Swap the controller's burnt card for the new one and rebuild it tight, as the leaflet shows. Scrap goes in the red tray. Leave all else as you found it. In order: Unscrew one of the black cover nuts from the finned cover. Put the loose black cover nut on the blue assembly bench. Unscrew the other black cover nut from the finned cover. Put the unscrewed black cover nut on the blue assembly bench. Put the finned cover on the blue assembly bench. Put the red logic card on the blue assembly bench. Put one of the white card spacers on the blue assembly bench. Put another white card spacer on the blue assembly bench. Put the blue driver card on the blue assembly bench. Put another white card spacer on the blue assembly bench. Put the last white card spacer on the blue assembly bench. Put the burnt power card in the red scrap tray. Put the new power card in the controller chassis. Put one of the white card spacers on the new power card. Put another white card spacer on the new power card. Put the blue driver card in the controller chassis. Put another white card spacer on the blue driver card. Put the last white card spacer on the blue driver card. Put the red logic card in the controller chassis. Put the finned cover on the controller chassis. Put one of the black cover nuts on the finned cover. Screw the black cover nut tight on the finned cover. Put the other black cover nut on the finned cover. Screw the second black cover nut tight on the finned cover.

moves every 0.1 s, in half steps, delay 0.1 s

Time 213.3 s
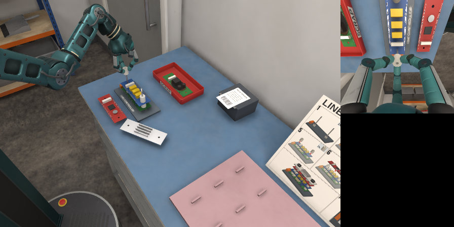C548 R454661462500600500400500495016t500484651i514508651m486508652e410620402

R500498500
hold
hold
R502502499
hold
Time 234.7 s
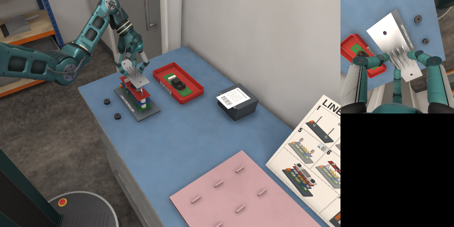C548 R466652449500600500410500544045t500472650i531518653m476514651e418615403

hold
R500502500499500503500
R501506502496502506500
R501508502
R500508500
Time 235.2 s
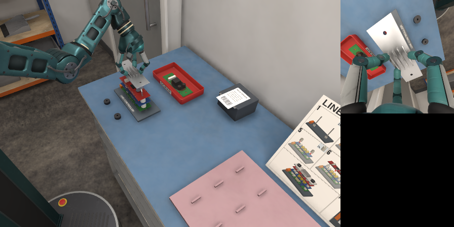C548 R466653449498600498411499545045t500472650i531518653m476514651e419614404

R500510500
R500510500
R499510498
R499512498
R500498500
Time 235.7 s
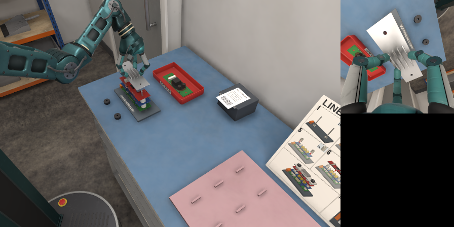C548 R466655449498600498411499545044t500472650i532518653m477514650e419614404

R499494503
hold
hold
hold
hold
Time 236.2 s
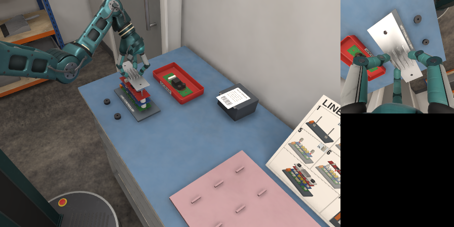C548 R466655449497600498411499545044t500473650i532518653m477513650e419614404

R498492501499498498500
R498486501
R498488501
hold
hold
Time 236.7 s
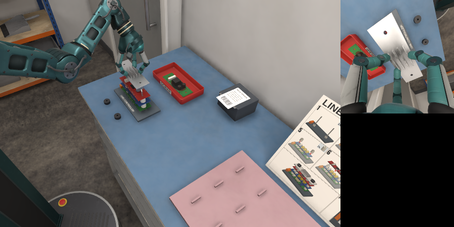C548 R465653449498600498410500544044t500473650i532518653m477513650e419614404

hold
hold
R500500500
R503502501498500501500
R505506503496498499500
R507506502
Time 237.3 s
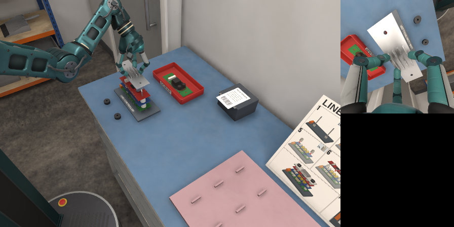C548 R466653450498600497410500544044t500473650i532518653m477513650e419614404

R504504501
R504502499
R502502499
R500502500
R499502503
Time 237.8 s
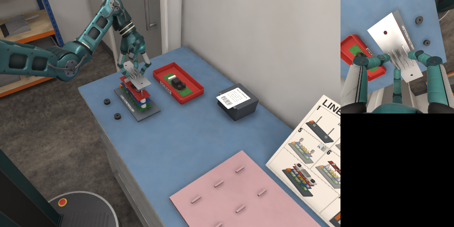C548 R467654450499600496410501544044t500473650i532518653m477513650e419613405

hold
R497502503
R496502501
R496502499
hold
R497502497
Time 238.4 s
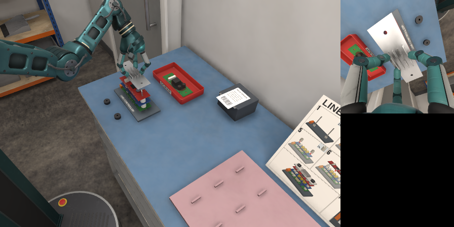C548 R466654450499600496410501544044t500473650i532518653m477513650e419613405

R499502496
R501502496
R503502497
hold
hold
R503504501
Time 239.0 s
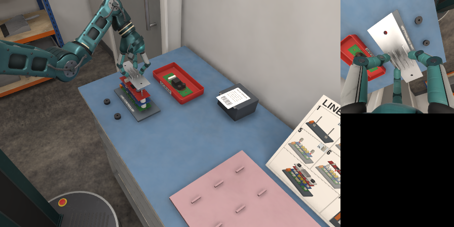C548 R466654450498600496410500544044t500473650i532518653m477513650e419613405

R501508502
R500500500
Rt500505499
R503500501
hold
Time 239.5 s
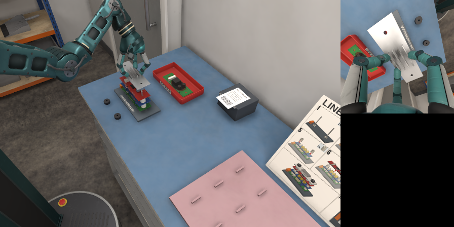C548 R466654450498600496410500544043t500473650i532518653m477513650e419613405

Rt500505498
hold
hold
R503496501
R503490501500502500500
R500488500
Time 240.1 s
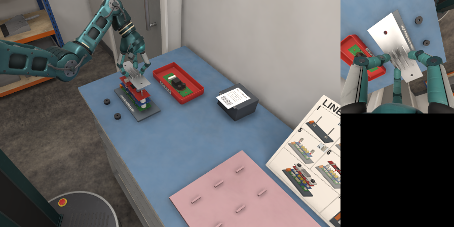C548 R467654450499600496410501544043t500473650i532518653m477513650e419613405

hold
R500498500
hold
hold
hold
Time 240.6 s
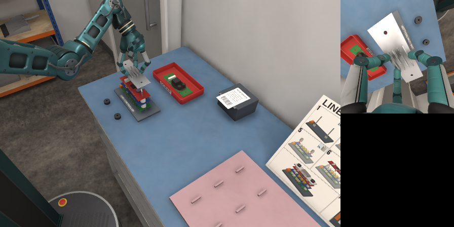C548 R467653450498600496410501544043t500473650i532518653m477513650e419612405

R500502500
R499506498
R499508498
R504506499
R503502501
R501502504
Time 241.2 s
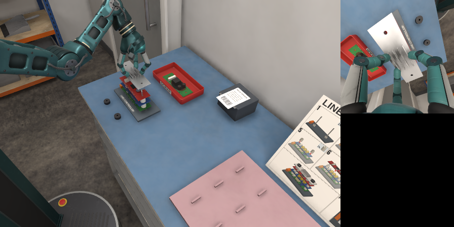C548 R467654450498600496410501544043t500473650i532518653m477513650e419613405

R497502505
R495504504
R494504500
R493504498
R494504496
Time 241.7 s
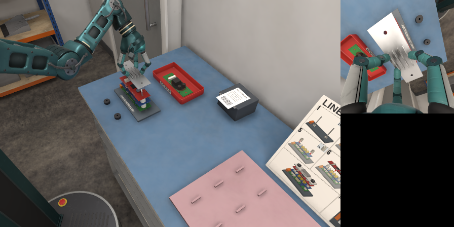C548 R467654450499600496410501544043t500473650i532518653m477513650e419612406

R496504495
R500504494
R502504493
R504504494
R505504496
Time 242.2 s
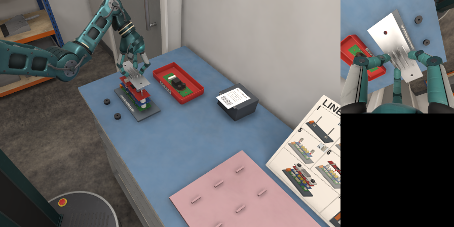C548 R466654450499600496410501544043t500473650i532518653m477513650e419613405

R506502500
R505504503
hold
R500500500
R498500501
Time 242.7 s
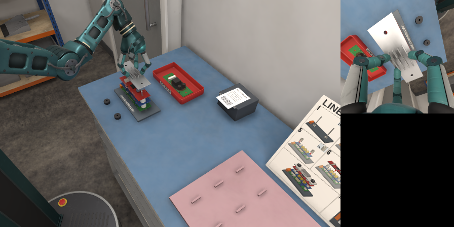C548 R467654450498600495410500544043t500473650i532518653m477513650e420612405

hold
hold
hold
hold
R496494499
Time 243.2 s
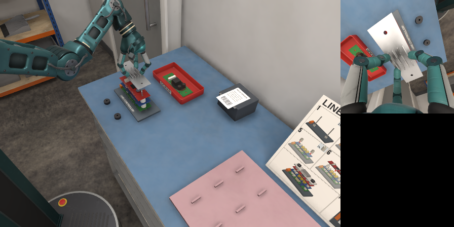C548 R467654450498600496410501544043t500473650i532518653m477513650e419613405

R496490499497498499500
R498490501
hold
hold
hold
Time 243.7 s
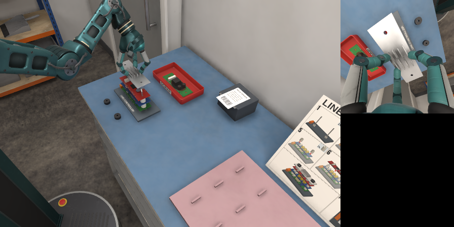C548 R466653450499600494410502544043t500473650i532518653m477513650e419613405

hold
R500500500
R502504499501502502500
R502508499501500502500
R503506501
R501504502500498500500
R499502503
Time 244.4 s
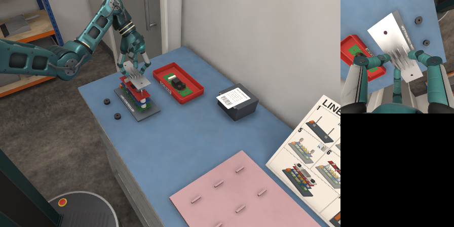C548 R467654450498600495410501544043t500473650i532518653m477513650e419612405

R496502501
R496504499
R497504497
hold
R499504496
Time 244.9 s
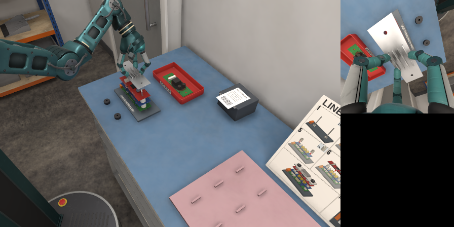C548 R466654450498600495410501543043t500473650i532518653m477513650e419613405

R501504496
R503504495
hold
R504504499
hold
R502500499
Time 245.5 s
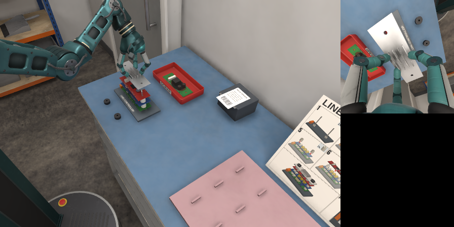C548 R467654450498600495410501543043t500473650i532518653m477513650e419613405

hold
R502502499
hold
hold
hold
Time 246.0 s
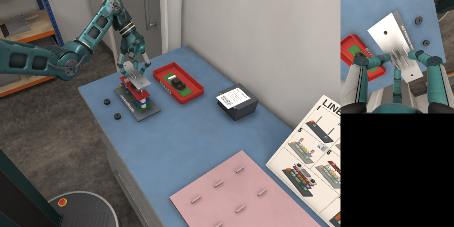C548 R467654450498600495410501543043t500473650i532518653m477513650e419613405

R502498499
R502492499500502500500
hold
R500494500
hold
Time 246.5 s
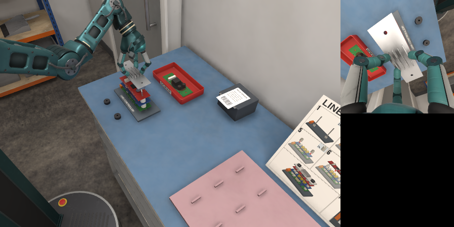C548 R467654450498600495410501544043t500473650i532518653m477513650e420612405

hold
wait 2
R500500500
R500504500
R498506501500502500500
R499506503
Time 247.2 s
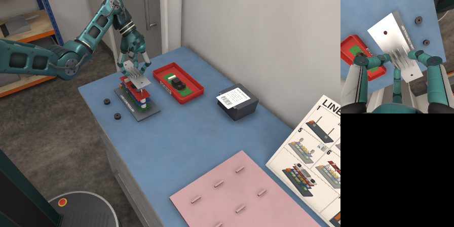C548 R467654450498600495410501544043t500473650i532518653m477513650e420612405

R498504501500502500500
R497504499500502500500
hold
R499506498
R500500500
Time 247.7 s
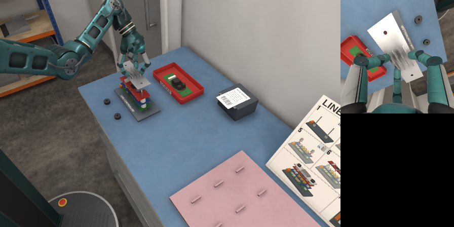C548 R467654450498600495411501545043t500473650i532518653m477513650e419612406

hold
hold
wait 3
R500494500500498500500
R500488500
hold
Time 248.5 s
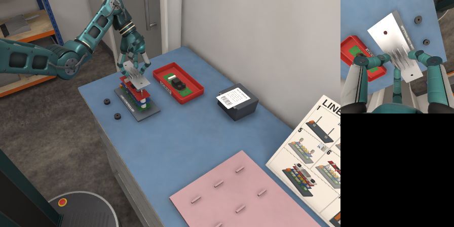C548 R467654450498600495411501545043t500473650i532518653m477513650e420612406

hold
hold
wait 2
R499500498
R499504498
R497506499501498497500
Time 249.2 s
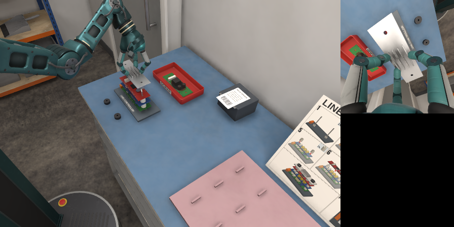C548 R467653450498600495411501545043t500473650i532518653m477513650e420612406

R496506499
R493504498500500500500
R496502495
R502502493
R507504496
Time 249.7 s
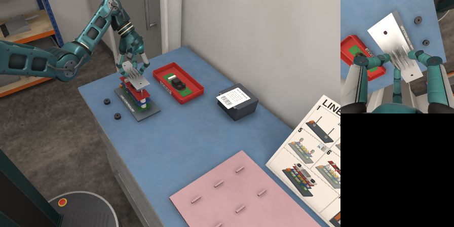C548 R466654449499600495410501544043t500473650i532518653m477513650e419613405

R508502499
R509498501
R508498504
R504500507
R502500508
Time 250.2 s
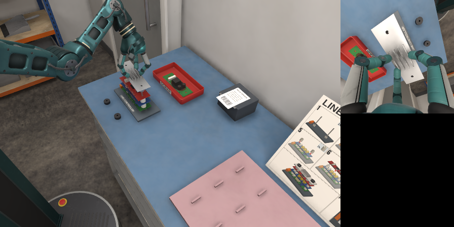C548 R467655449499600495411501545041t500477649i532519653m477513650e420613405

R499498509
R497498509
R494498508
R494496506
R492496502
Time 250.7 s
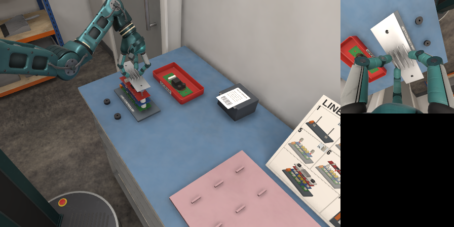C548 R467655450499600494411501545041t500477649i532519653m478513650e419612406

R494498502
R499500504
R501502504
R501504504
R501508504
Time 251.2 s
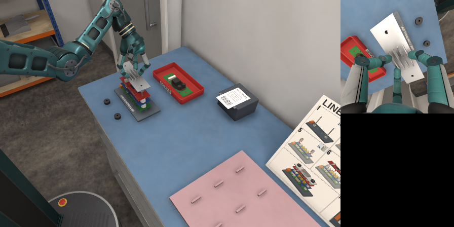C548 R467655449499600495410501544040t500477649i532519653m478513650e419613405

R501512504
R501500502500500500500
R501492504
hold
hold
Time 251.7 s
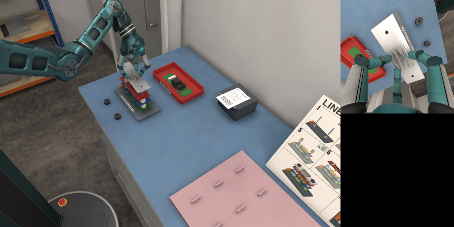C548 R467656449498600494410501544040t500478648i532519653m478513650e419613405

hold
hold
R499496504501500496500
R497496505502500493500
R496494506501498491500
R496494508499498492500
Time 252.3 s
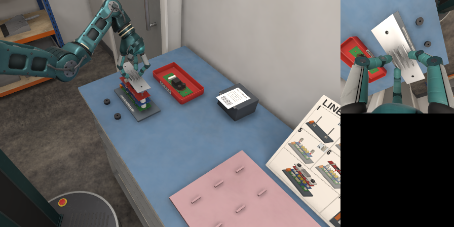C548 R467656449501600494411504545040t500477649i532519653m478513650e418614405

R496494508499500490500
R496494508499500492500
hold
R498496507501500497500
hold
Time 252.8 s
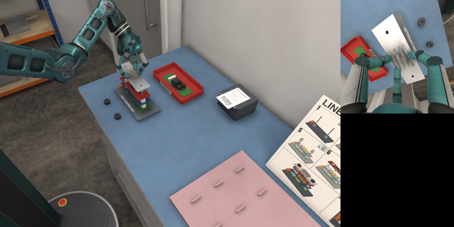C548 R466655449507599492411510544040t500478649i532519653m478513650e416615405

hold
hold
R498500507501498496500
R498500507500498494500
R497502505500500494500
R497502505499500492500
